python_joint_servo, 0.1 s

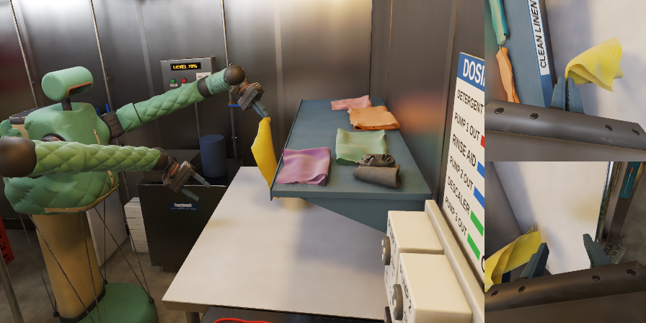R joints 119 50 -123 130 -132 52 -9, 729 -146 1029, 69 22 -69, -66 -22 -72, 60. L joints 108 34 -88 91 78 -65 -52, 949 53 1278, 64 -29 -71, -65 29 -70, 3. Torso joints 628. Base. Camera 1328 -1417 1646, -30 89 -34, 95 29 -8
right.servo_j([2.076, 0.867, -2.152, 2.270, -2.300, 0.909, -0.163])
right.gripper.move(0.060)
left.servo_j([1.877, 0.587, -1.527, 1.580, 1.366, -1.131, -0.906])
left.gripper.move(0.003)
torso.move(0.628)
base.move(0.000, 0.000, 0.000)

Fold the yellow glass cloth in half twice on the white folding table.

left.servo_j([1.852, 0.551, -1.512, 1.520, 1.389, -1.096, -0.991])
left.gripper.move(0.006)
